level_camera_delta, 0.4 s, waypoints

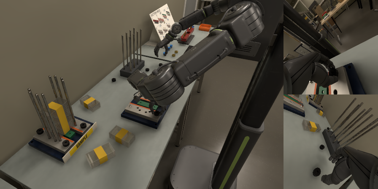R 143 603 1247, 0 100 0, -97 0 -25, 45, tips 13 11 105, 17 69 105, 3 69 105, -11 69 102, -23 71 91. L 78 636 685, 0 100 1, -100 0 10, 19, tips 13 -22 104, 21 -54 105, 7 -54 106, -8 -36 47, -18 -35 42. Base. Camera 691, 0 61 79, 100 -1 0

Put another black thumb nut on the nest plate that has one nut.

R501500499500499500501t500500500i500500500m500500500r500501500l500500500 L500500499499514500484t503466484i497516494m498516493r500501501l501501501 B500500500
